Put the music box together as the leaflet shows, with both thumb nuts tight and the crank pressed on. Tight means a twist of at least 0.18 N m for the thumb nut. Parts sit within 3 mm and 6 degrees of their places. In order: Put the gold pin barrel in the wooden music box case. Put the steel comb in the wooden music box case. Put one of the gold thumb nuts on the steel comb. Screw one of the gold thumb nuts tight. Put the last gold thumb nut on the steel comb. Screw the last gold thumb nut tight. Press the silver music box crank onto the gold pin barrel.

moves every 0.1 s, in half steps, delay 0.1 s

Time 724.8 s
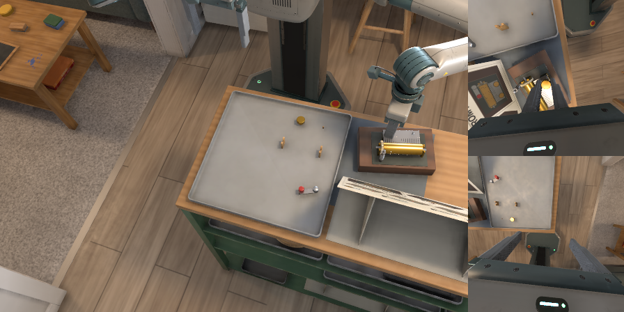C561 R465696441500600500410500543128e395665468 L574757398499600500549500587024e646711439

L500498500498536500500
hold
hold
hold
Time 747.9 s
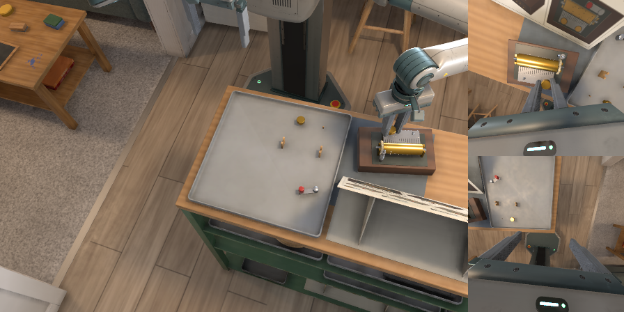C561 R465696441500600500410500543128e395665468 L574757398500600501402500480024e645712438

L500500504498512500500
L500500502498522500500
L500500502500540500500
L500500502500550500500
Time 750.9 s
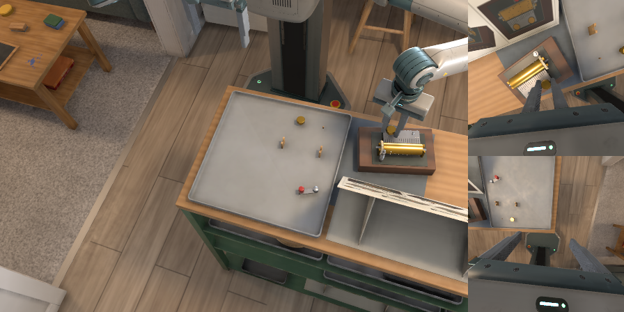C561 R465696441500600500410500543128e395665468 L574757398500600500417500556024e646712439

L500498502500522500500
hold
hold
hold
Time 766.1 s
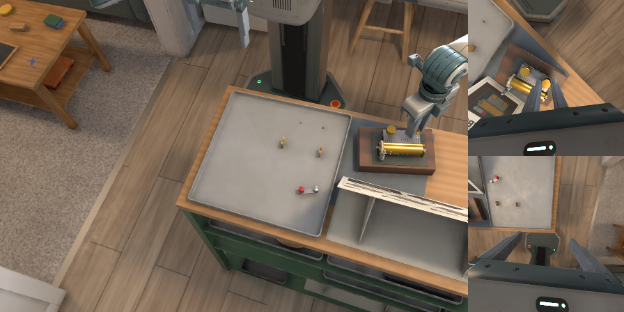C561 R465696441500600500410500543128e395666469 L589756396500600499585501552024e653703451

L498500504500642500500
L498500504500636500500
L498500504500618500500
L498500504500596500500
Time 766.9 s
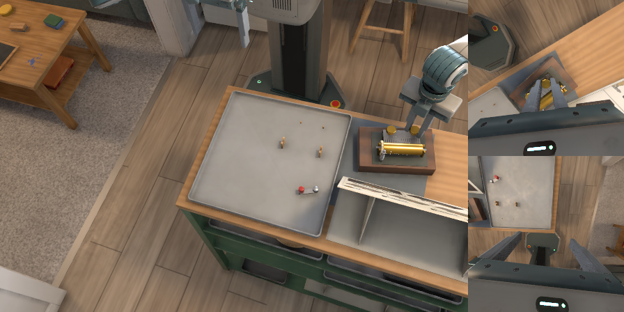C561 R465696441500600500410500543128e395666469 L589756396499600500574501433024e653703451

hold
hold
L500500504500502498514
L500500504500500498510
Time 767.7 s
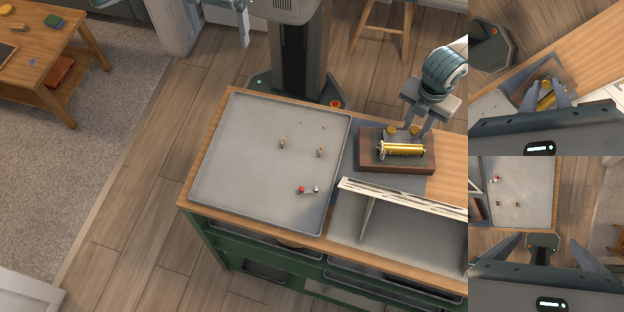C561 R466696441500600500410500543128e395666469 L589756396500600500573500432034e653703450

L498496502500438500500
L500496502500406500500
L500496504500382500500
L500498504500368500500
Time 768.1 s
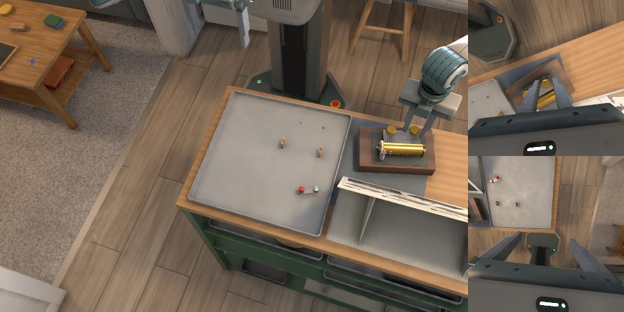C561 R465696441500600500410500543128e395666469 L589756396500600501589500454034e653703450

L498498504500362500500
L498498502500362500500
L498498502500362500500
L500498502500362500500
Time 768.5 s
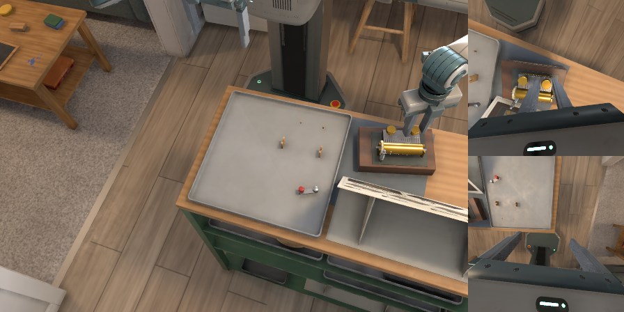C561 R465696441500600500410500543128e395666469 L589756396499600500597501525034e653703450

L500498502500360498500
L500496504500360498500
L498496504500360498500
L498498504500362500500
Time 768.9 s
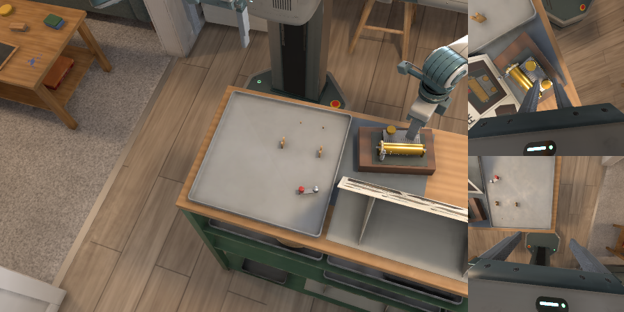C561 R465696441500600500410500543128e395666469 L589756396500600500552500585034e653703450

L500498502500362500500
L500498502500362500500
L500496502500360500500
L498498502500360500500
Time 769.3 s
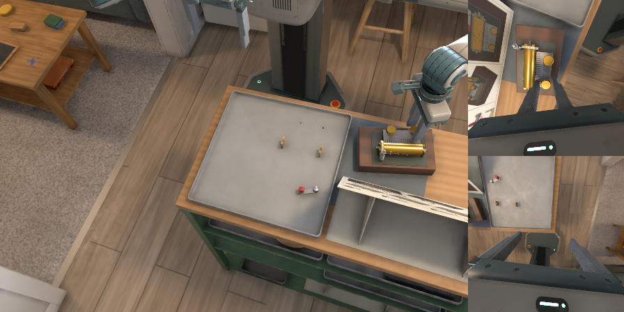C561 R465696441500600500410500543128e395666469 L589756396500600500479500598034e653703451

L498498504500360500500
L498498504500362500500
L500498502500362500500
L500498502500362500500
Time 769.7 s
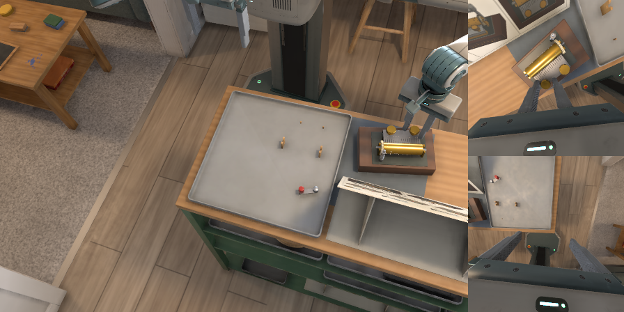C561 R465696441500600500410500543128e395666469 L589756396500600500417500555034e653702451

L500498502500362500500
L500498502500360500500
L500496502500360500500e496510494
L500496504500360500500
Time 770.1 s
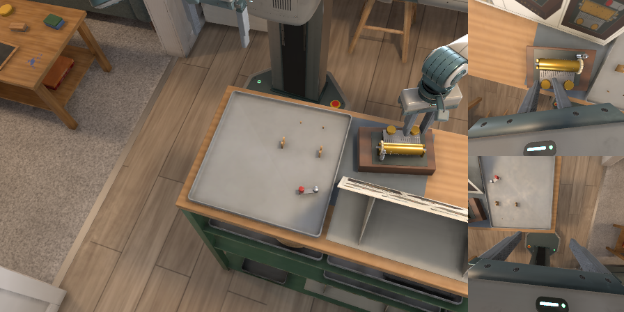C561 R465696441500600500410500543128e395666469 L589756396500600500402500482034e653702451

L500498504500362500500
L498498502500362500500
L498498502500362500500
L498498502500362500500
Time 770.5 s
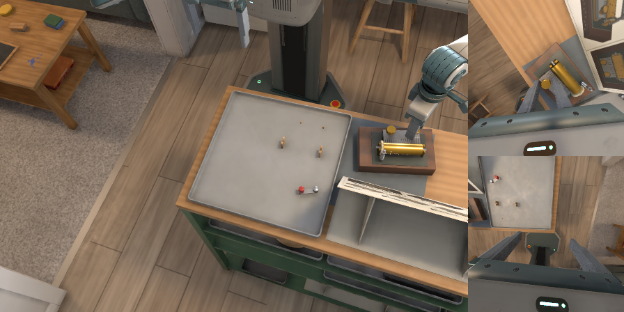C561 R465696441500600500410500543128e396667469 L589756396500600500441500419034e653703451

L500496502500372500500
L500496504500392500500
L500496504500424500500
L500498502500456500500
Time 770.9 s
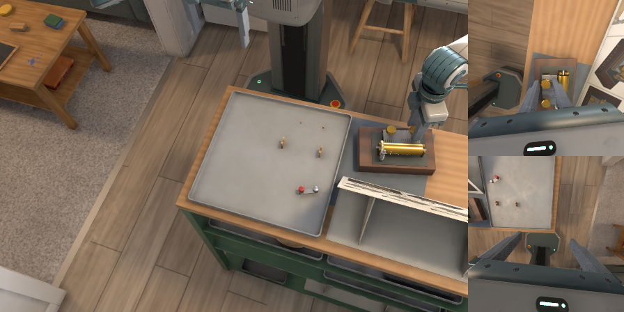C561 R465696441500600500410500543128e396667469 L589756396500600501508501400034e653703450

hold
hold
hold
hold
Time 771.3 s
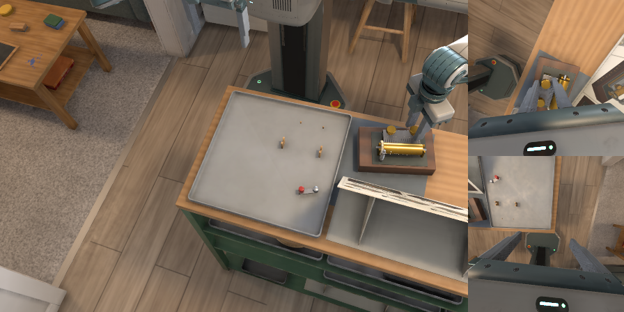C561 R465696441500600500410500543128e396667469 L589756396500600501527501404034e653703450

L498498504498500500495
hold
L500498504500500500495
hold
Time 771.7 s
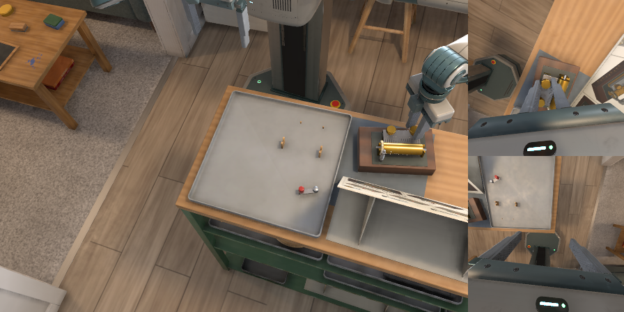C561 R465696441500600500410500543128e396667469 L589756396500600500527500404029e653703451

L500496504500500500495
hold
L500496502500504500500
L500496504500520500500
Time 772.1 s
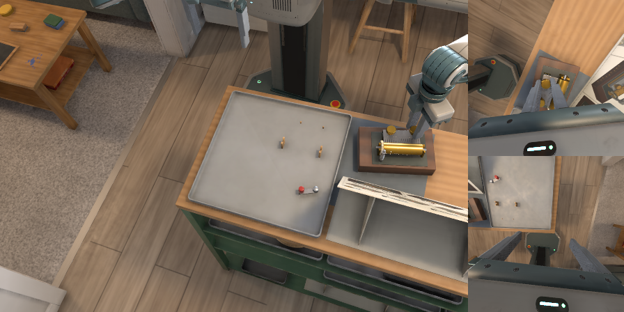C561 R465696440500600500410500544128e396667469 L589756396500600500527500404024e653703451

L500496504500546500500
L500498504500580500500
L500498502500608500500
L500496502500626500500
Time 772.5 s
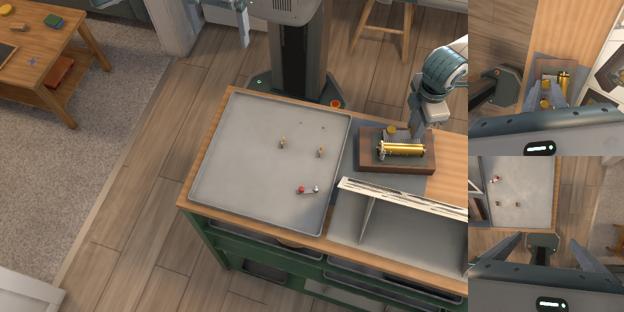C561 R465696441500600500410500543128e396667469 L589756396500600500507500400024e653703451

L500496502500634500500
L500496502500638500500
L500496502500638500500
L500496502500638500500
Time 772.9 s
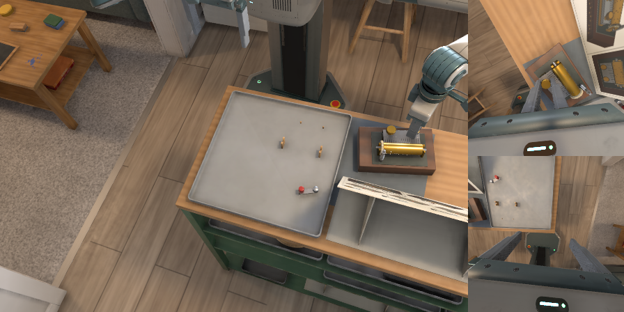C561 R465696441500600500410500543128e396667469 L589756396500600501433500426024e653703451

L500496502498638500500
L500496502498638500500
L498496502498640500500
L498496502500640500500
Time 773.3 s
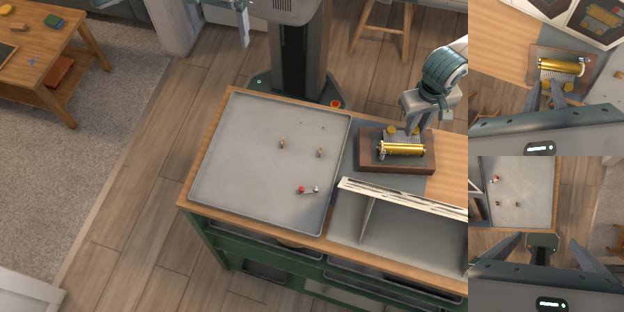C561 R465696441500600500410500543128e396667469 L589756397500600500400500492024e653702451

L498496502500640500500
L498496502500638500500
L498496502498638500500
L498496502500640500500
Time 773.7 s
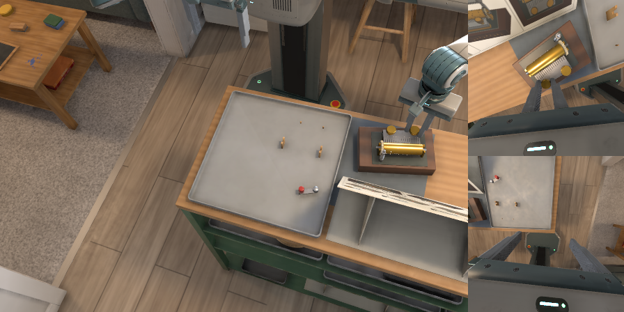C561 R466696441500600500410500543128e396667469 L589756396500600500423500563024e653703451

L498496502500640500500
L498496502500640500500
L498496502500638502500
L498496502500638502500
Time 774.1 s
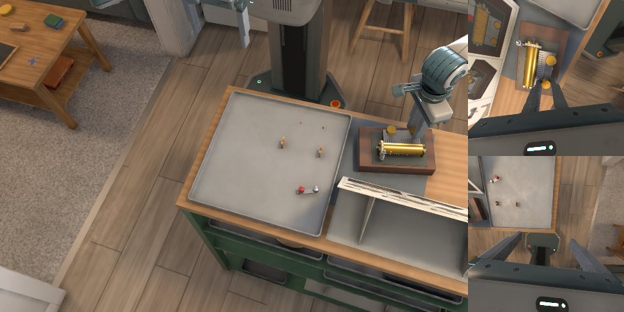C561 R466696441500600500410500543128e395667469 L590756396501600500489500599024e653703450

L498496502500638502500
L498496502500640500500
L498496504500640500500
L498496504500640500500
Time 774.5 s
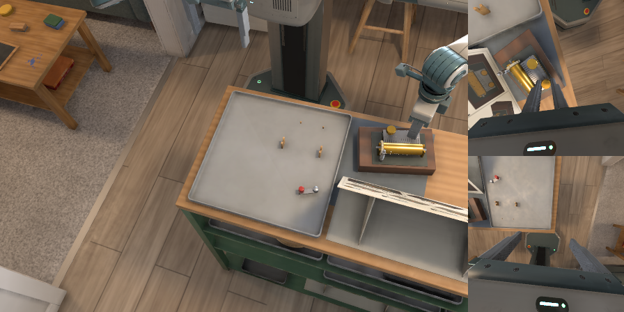C561 R465696441500600500410500543128e395667469 L589757396500600500560500580024e653702451

L498496504500640500500e498508496
L498496504500640500500
L498496504500638500500
L498496504500638500500
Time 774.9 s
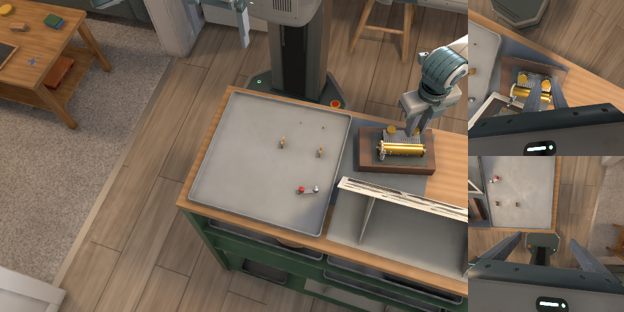C561 R465696440500600500410500544128e396667469 L589757396500600500599500515024e653703450

L498496504500636500500
L498496504500618500500
L498496504500594500500
L498496504500560500500
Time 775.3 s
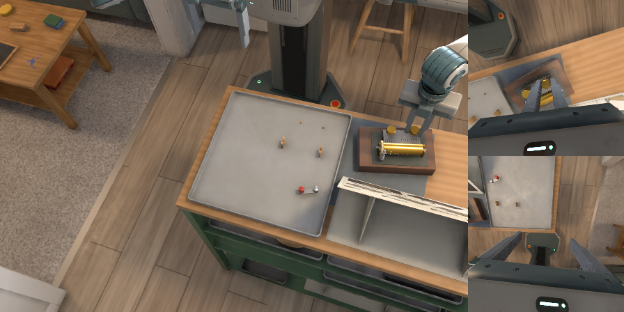C561 R465696441500600500410500543128e396667469 L589757396500600500585500447024e653703451

hold
hold
hold
hold
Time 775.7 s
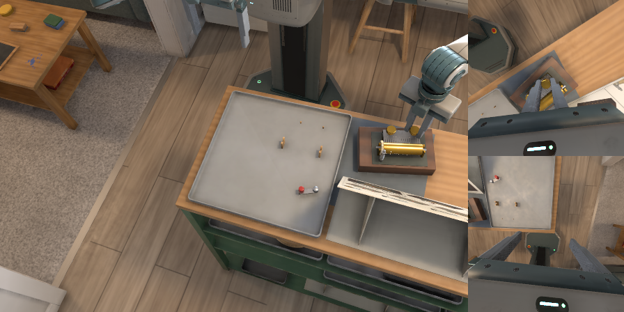C561 R466696441500600500410500543128e396667469 L589757396500600500573500432024e653703451

hold
L498496504500500500514
L498496504500500500510
hold
hold
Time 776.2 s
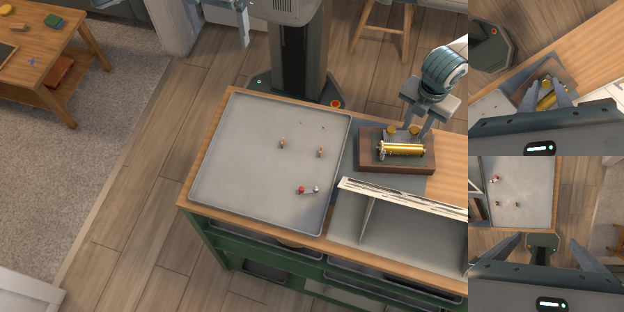C561 R465696441500600500410500543128e396667469 L589756396500600500573500431034e653703451

L500498502500488500500
L500498502500468500500
L500498502500436500500
L500498502500404500500
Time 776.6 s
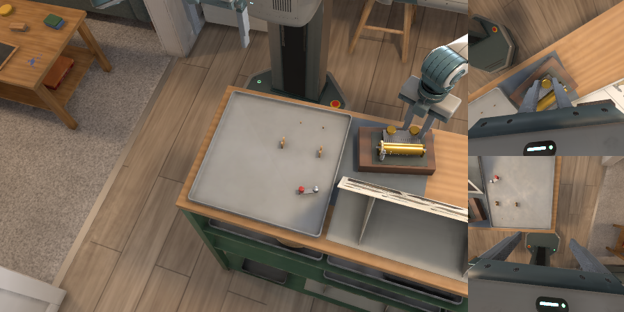C561 R465696441500600500410500543128e396667469 L589756396500600500576500436034e653703451

L500498502500382500500
L500496502500368500500
L500496502500364500500
L500496502500362500500
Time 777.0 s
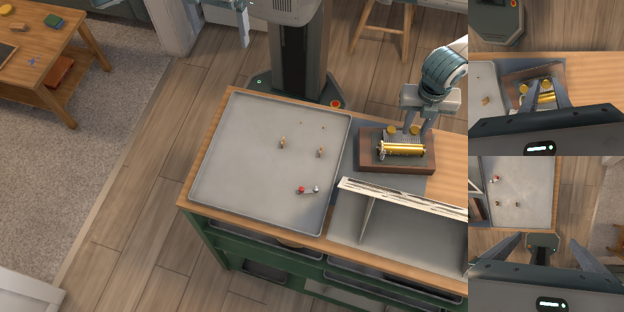C561 R465696441500600500410500543128e396667469 L589756396500600500599500488034e653703451

L500498504500362500500
L500498504500362500500
L498498504500360500500
L498498502500360500500
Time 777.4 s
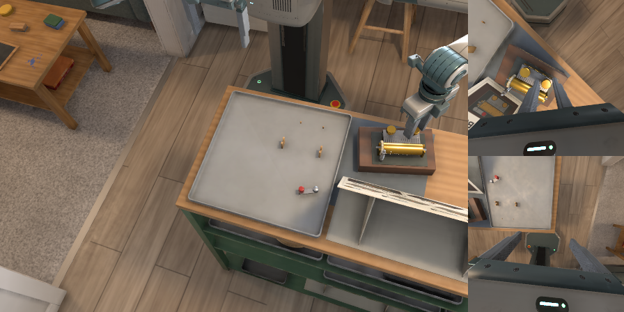C561 R465696441500600500410500543128e396667469 L589756396499600500586500552034e653702451

L500498502500360498500
L500498502500362498500
L500498504500362500500
L500498504500362500500
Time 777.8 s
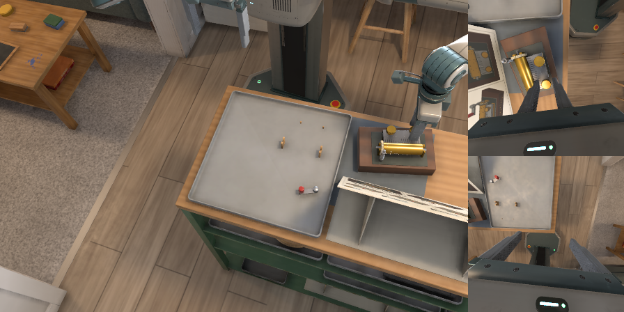C561 R465696441500600500410500543128e396667469 L589756396500600500516500599034e653702451

L500496504500360500500
L500496502500360500500
L498496502500360500500
L498498502500362500500
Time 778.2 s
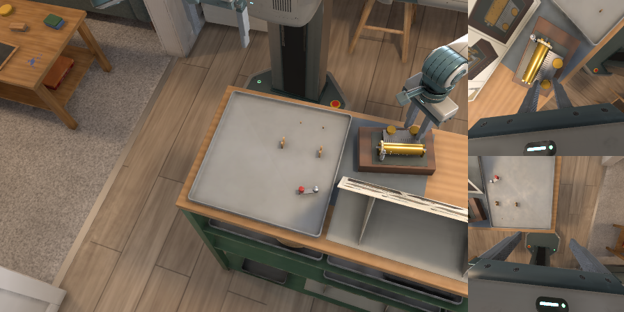C561 R465696441500600500410500543128e396667469 L589756396500600500443500582034e653702451

L500498502500362500500
L500498502500362500500
L500498502500362500500e498510496
L500498504500360500500
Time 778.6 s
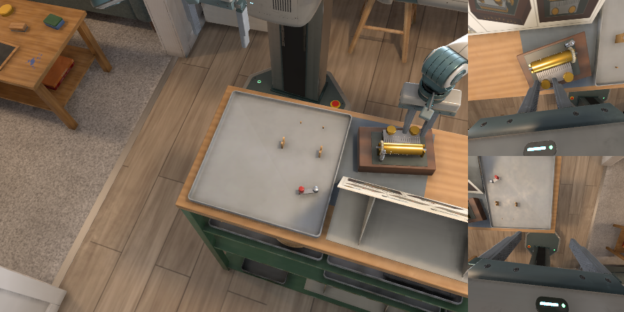C561 R465696441500600500410500543128e396667469 L589756396500600500402500521034e653701451

L500498504500360500500
L500496504500360500500
L498496504500362500500
L498496502500362500500
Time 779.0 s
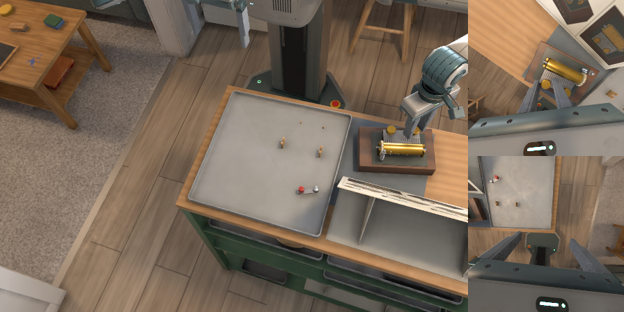C561 R465696441500600500410500543128e396667469 L589756396500600500415500447034e653702451

L498498502500362500500
L500498502500362500500
L500498502500372500500
L500498502500392500500
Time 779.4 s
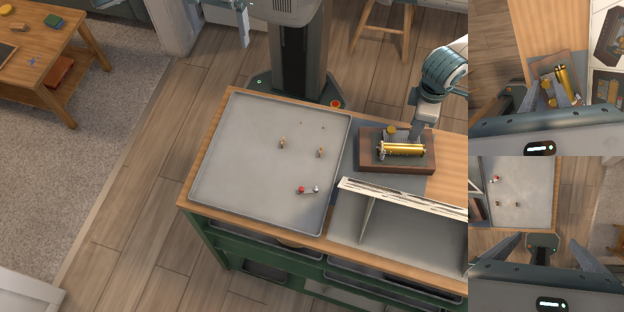C561 R465696441500600500410500543128e396667469 L589756396500600501476501403034e653702451

L500498504500424500500
L500498504498456500500
hold
hold
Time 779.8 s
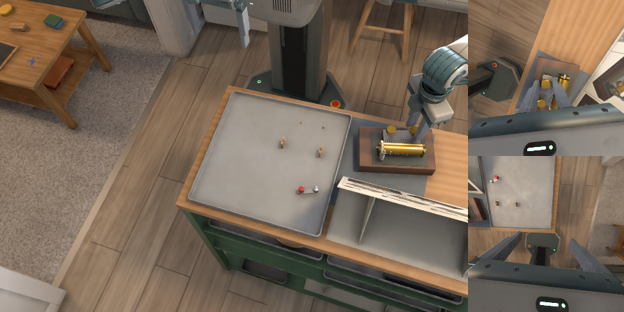C561 R465696441500600500410500543128e396667469 L589756396500600501522501402034e653702451

L498496502500498500500
hold
hold
L500498502
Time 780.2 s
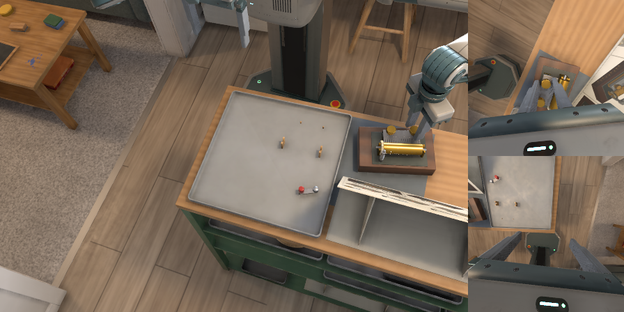C561 R465696441500600500410500543128e396667469 L589756396500600500527500404034e653702451

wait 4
L500498504
hold
hold
hold
L500498502500500500495
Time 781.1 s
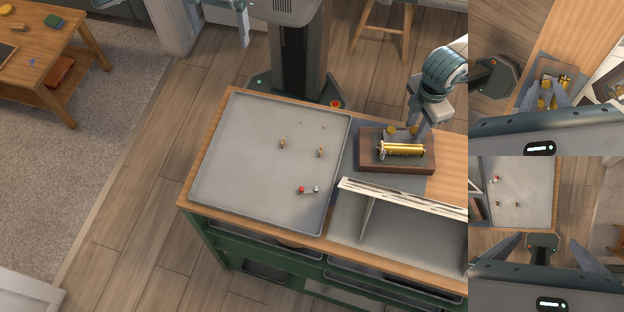C561 R465696441500600500410500543128e396667469 L589756396500600500527500404034e653701451

hold
L500498502500500500495
hold
L500498502500500500495
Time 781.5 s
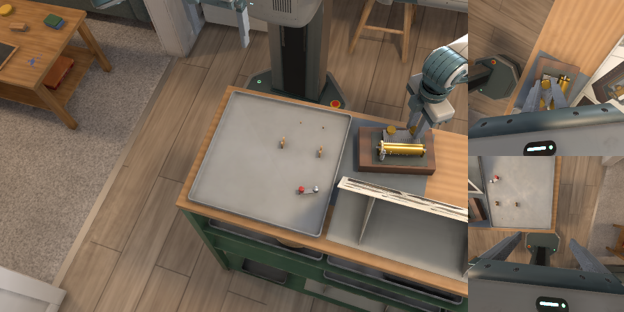C561 R465696441500600500410500543128e396667469 L589756396500600501527501404024e653701451

hold
L500498502500504500500
L500498502500522500500
L500498502500546500500
L500498502500578500500
L500498502500606500500
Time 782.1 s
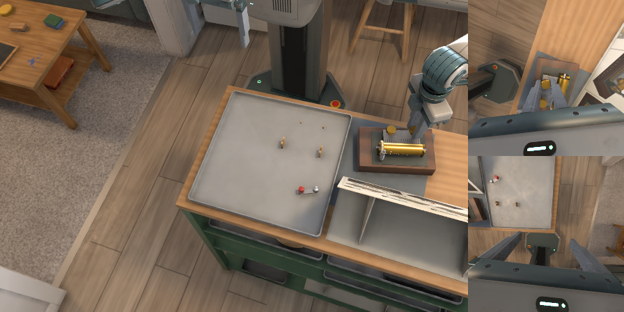C561 R465696441500600500410500543128e396667469 L589756396500600501513501401024e653701451

L500498502500626500500
L500498502500634500500
L500498502500638500500
L500498504500638500500
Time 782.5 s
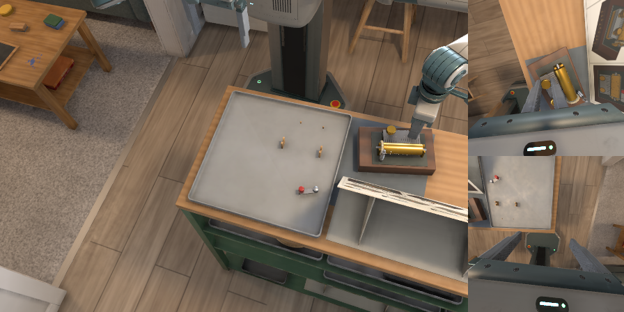C561 R465696441500600500410500543128e396667469 L589756396500600501457501410024e653701451

L500496504500640500500
L500496504500640500500
L500496504500640500500
L500498504500638500500
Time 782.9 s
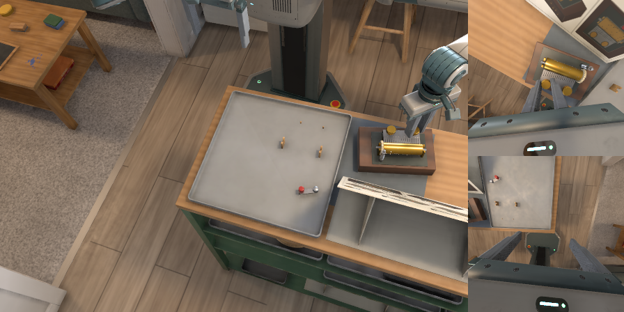C561 R465696440500600500410500543128e396667469 L589756396500600500404501474024e653701451

L500498504500638500500
L500498504500638500500
L500498504500640500500
L500498502500640500500
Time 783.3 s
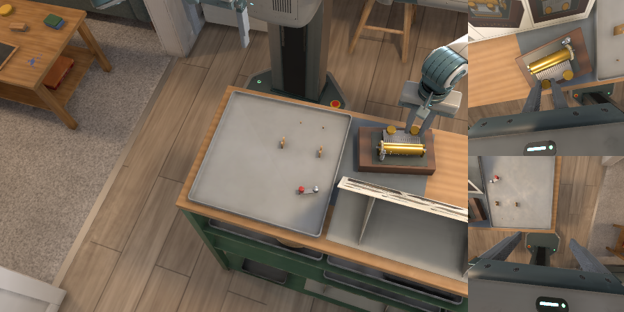C561 R465696441500600500410500543128e396667469 L589757396500600500412500548024e653701451

L500498502500640500500
L500498502500640500500
L500498502500638500500e498512494
L500496502500638500500
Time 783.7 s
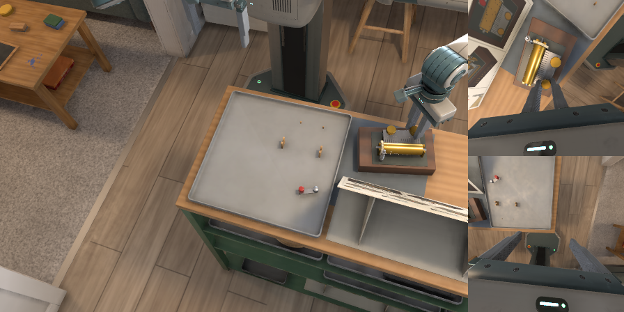C561 R465696441500600500410500543128e396667469 L589757396500600500470500595024e653701451

L500496502500638500500
L500496502500640500500
L500496502500640500500
L500496502500640500500
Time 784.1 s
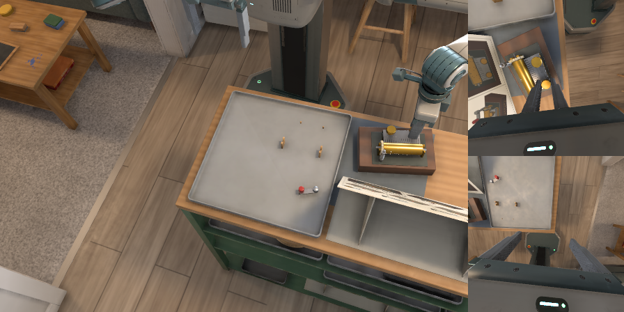C561 R465696441500600500410500543128e396667469 L589757396500600500544500590024e653702451

L500496502500638500500
L500496502500638500500
L500496502500638500500
L500496502500640500500
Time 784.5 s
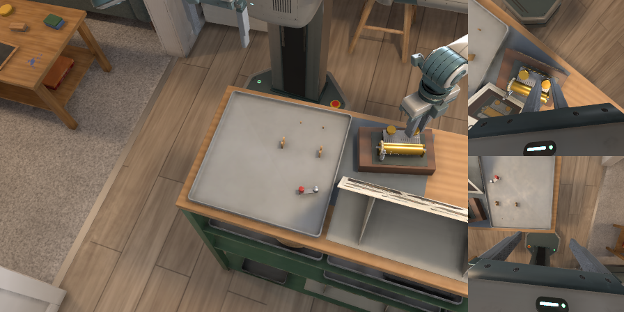C561 R465696441500600500410500543128e396667469 L589757396500600500594500534024e653702451

L500496502500640500500
L500496502500636500500
L500496502500618500500
L500496502498594500500
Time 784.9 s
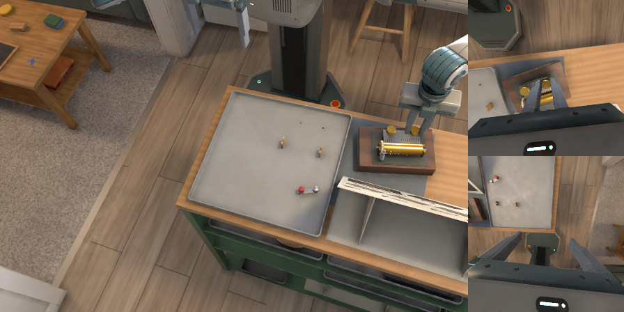C561 R465696441500600500410500543128e396667469 L589757396500600501592500460024e653703451

L500496502498560500500
hold
L500496502500512500500
hold
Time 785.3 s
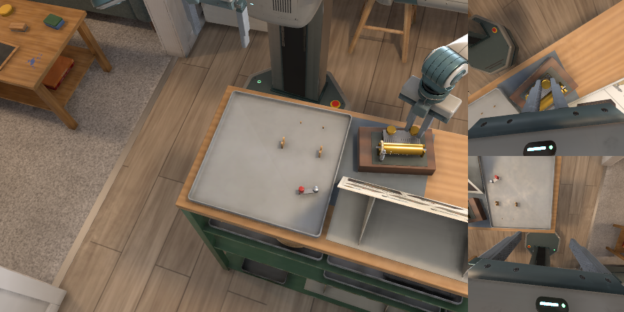C561 R465696441500600500410500543128e396667469 L589757396500600500574500432024e653702451

hold
hold
L500496502500500500514
L500496502500500500510
